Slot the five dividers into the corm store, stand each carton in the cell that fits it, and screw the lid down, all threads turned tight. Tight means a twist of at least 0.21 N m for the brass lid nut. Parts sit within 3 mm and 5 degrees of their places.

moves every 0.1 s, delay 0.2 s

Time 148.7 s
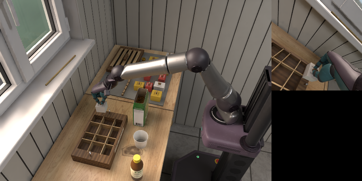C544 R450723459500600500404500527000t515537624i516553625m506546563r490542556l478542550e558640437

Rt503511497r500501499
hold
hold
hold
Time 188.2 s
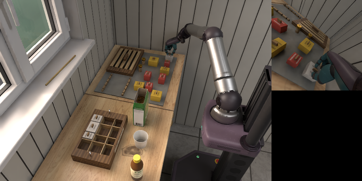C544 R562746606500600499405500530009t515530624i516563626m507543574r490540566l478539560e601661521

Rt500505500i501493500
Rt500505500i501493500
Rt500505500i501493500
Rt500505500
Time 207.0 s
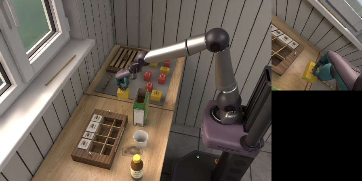C544 R479720483500600500403500525000t515538624i516554626m506545563r490543556l478542551e580627453

R467512439e472517462
R473522451e472519468
R483528469e477516480
R492527485e483512489
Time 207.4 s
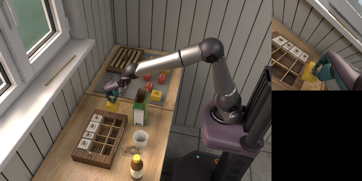C544 R466721460499600500403500525000t515538624i516554626m506545563r490543556l478542551e572631440

R498517496e490507496
R501509499e495504499
Re499501500
hold
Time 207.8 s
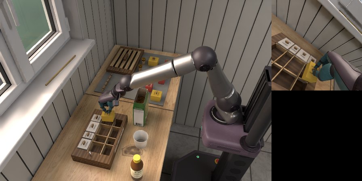C544 R461729452500600500403500526000t515538624i516554626m506545563r490543556l478542551e565635435

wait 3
R502499502
hold
Rt503512496i502489496l500500499
hold
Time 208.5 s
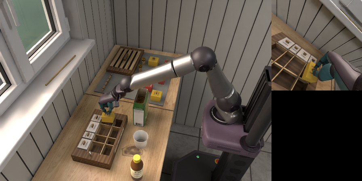C544 R461731451499600500403499525000t515538624i516554626m506545563r490543556l478542551e565635435

hold
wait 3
R501499500500502501500
R500500500501503501500
R500501499501504501500
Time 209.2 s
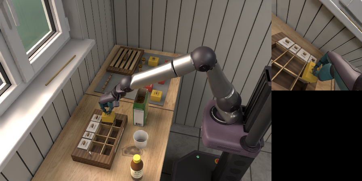C544 R461731452499600500403499525000t515538624i517554626m506545563r490543556l478542551e565635435

R499502500501504501500
R499502500500504502500
R499503501500504502500
R499504500500504502500
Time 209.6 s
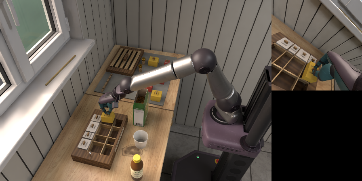C544 R461731451498600500404498529000t515538624i517554626m506545563r490543556l478542551e565636433

R500507500501504501500
R500510500
R501512500
R501508501
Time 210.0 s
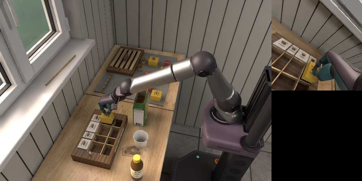C544 R460733451496600501406496534000t515538624i517554626m506545563r490543556l478542551e564637430

hold
hold
hold
hold
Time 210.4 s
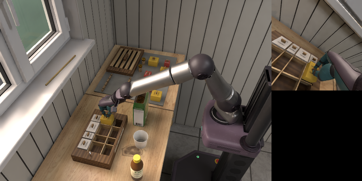C544 R460736451496600502406496535000t515538624i517554626m506545563r490543556l478542551e562639428

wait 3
R501506501
R501513501
R502520500
R501520500t502509497i501492497
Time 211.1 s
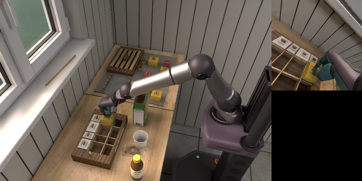C544 R460737451496600502406496535000t515538624i517554626m506545563r490543556l478542551e562639428

R502514500t501503499i501497499
Rt500499500i500501500
Rt500497500i500503500
Rt500495500i499505500
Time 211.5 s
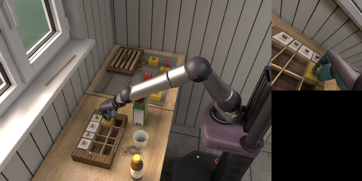C544 R460743451496600502406496535000t515538624i517555626m506545563r490543556l478542551e559641427

Rt500487500i498514499m500500502r500498503l500499503
Rt500490500i499512500m500499507r500499503
R501499501i499508500m500499505r500498507l501498506
Rm500498505r500499503l501499503
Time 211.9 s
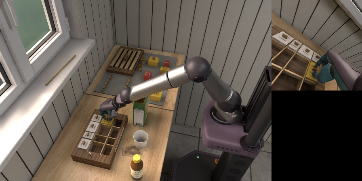C544 R460744451496600502406496535010t515529625i515564625m506545564r490542557l478541552e559642427

Rm500499504r500500502
Ri500499500r500500502l500500502
hold
R501497501m500501502
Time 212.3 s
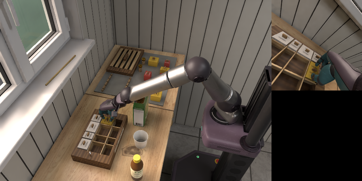C544 R460744451496600502406496535015t515525624i515569626m506542571r490541561l478540556e559642427

R501489501t500501500r500500502l501500502
R503477503m500501502
R507462513
R513451526499501501500r500499501l500500501
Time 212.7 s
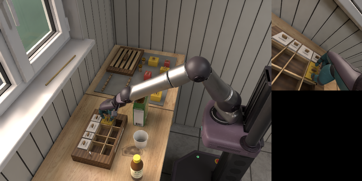C544 R460742451496600502406496535015t515525624i515568626m506543573r490541564l479539558e559641427

R522449544499505500500
R529454557499510500500i500499500r500499501
R535468569500516499500
R538481576500520499500t500501500i500498500
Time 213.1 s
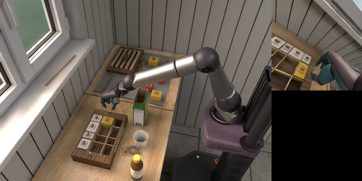C544 R464727460496600501407496537015t515526624i515568626m506544574r490540566l479539560e567634433

R540493580500524499500i500499500
R540498581500526500500i500498500
R540500581500526500500t500501500i500499500
R540499581500526499500
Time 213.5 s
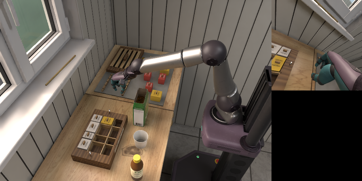C544 R477721485497600501418497558013t515527624i515567626m506544574r490540566l479539560e574630437

R539499582500526499500
R538499581499526499500t500501500
R538500580500526499500
R539500580500526500500i500498500
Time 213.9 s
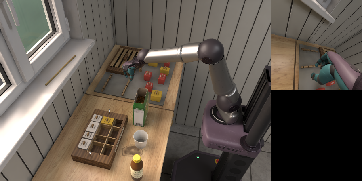C544 R490721512498600502439497580012t515527624i515566626m506544574r490540566l479539560e572630440

R541500580500526500500t500501500i500499500
R542500579500526500500i500498500
R541499579499527500500t500501500
R541499579500526499500i500498500
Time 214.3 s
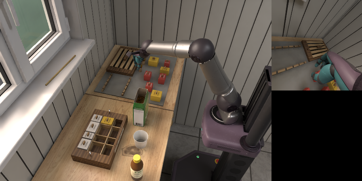C544 R503721539499600501466498594011t515528624i515565626m506544574r490540566l479539560e566634447

R540499579500526500500t500501500i500499500
R541500579500526500500
R540502579500526500500
R539507577499525500500
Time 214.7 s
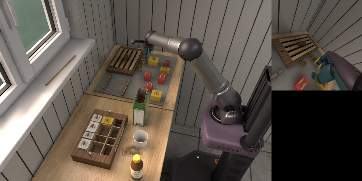C544 R517721565500600501496499600009t515529624i516563626m506544574r490540566l479539560e558640459

R532524563500520500500
R525540545500515500500
R515545524
R507537510
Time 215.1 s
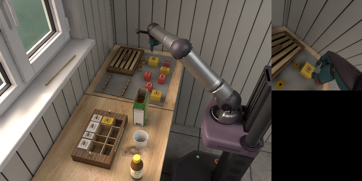C544 R529725589500600500523500597009t516530624i516563626m506544574r490540566l479539560e552652477

R503522502
R502510499
hold
hold
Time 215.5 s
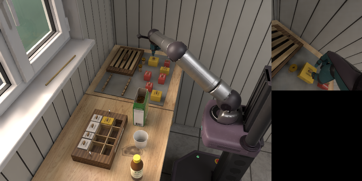C544 R532737594500600500528500596009t516530624i516563626m506544574r490540566l479539560e549660484

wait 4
R500498498
hold
hold
hold
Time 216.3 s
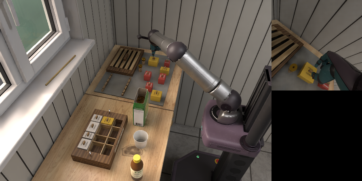C544 R532737593500600500528500596009t516530624i516563626m506544574r490540566l479539560e549660484

hold
R501505499500501500500
R501510499500502500500
R501517499
R501520499500502500500
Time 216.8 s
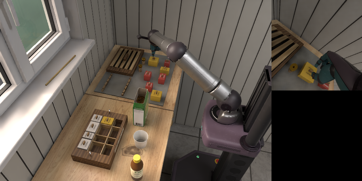C544 R532738593500600500528500596009t516530624i516563626m506544574r490540566l479539560e549660484

R501520499
R501517499
hold
R501505499
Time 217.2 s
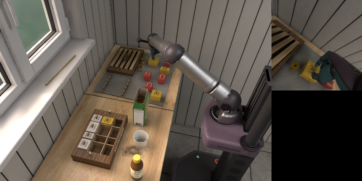C544 R531744593500600500530500595009t516530624i516563626m506544574r490540566l479539560e547663484

hold
Rt499505500i500494500
hold
Rt500505500i501493500
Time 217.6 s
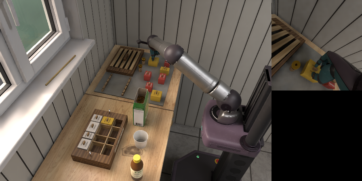C544 R532746593500600500530500595009t516530624i516563626m506544574r490540566l479539560e546665485

Rt500505500i501493500
Rt500505500i501493499
Rt500505500
Rt500502499i500495498
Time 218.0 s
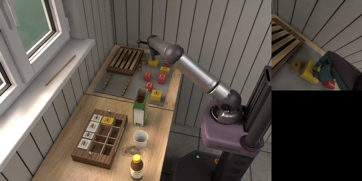C544 R531746593500600500530500595000t515536625i516556627m506544574r490540566l479539560e546665485

R501497500t501506497i501492497m500500499r500500499l500500499
R501495500t501511496i502487496m500500497r500500497l501500497
R501488500t501513496i502487496
R501481500m500500497r500500497
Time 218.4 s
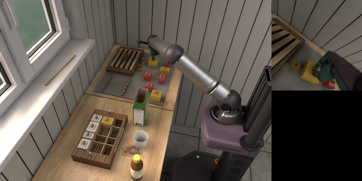C544 R531746593500600500530500595000t515536624i516553626m506544574r490540566l478539559e546665485

R501470500t502512496m500500497r500500497l501500497
R501462499m500500497
R501462499m500500497r500500497
R500469498m500500497r500500497l500500498e504491495
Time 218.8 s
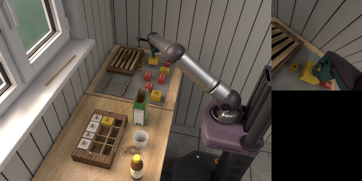C544 R532740593500600500530500595000t515537624i516553626m506544570r490540562l479539556e548663484

R500481499e501496497
Rm500500497r500501498l500500498e500500498
hold
hold
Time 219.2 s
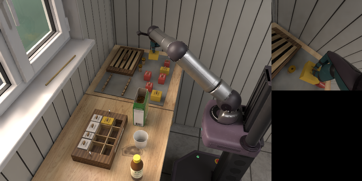C544 R531730593500600500530500595000t515537624i516553626m506544566r490540559l479539553e549659483

Rm500501498r499501499l500501499
hold
R499495496
R497488490r500501499l500501499
R491479477500497500500
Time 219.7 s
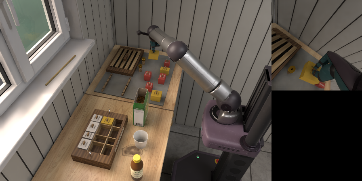C544 R531730593500600500530500595000t515537624i516553626m506545563r490541557l479540552e550659483

R484472461500494500500
R476474444500488500500r500502499l500501500
R470482430500483500500
R466491422500479500500
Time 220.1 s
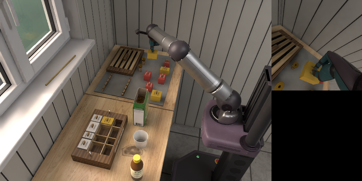C544 R528724585500600500526500596000t515537624i516553626m506545563r490542556l478541551e550654477

R464497419500477500500
R463498420500476500500
R464499421499475500500
R463499421499475500500
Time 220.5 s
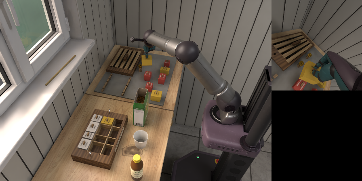C544 R516720560500600501503499600000t515537624i516553626m506545563r490543556l478542551e555643458

R463500420499475500500
R462500419500476500500
R463501419500476500500
R463501420499476501500
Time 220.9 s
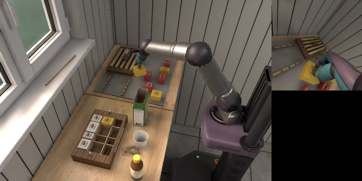C544 R503720533500600500474500597000t515537624i516553626m506545563r490543556l478542551e563636444

R464501421499475500500
R463499422499475501500
R464497422500475500500
R464496421500475500500e507498485
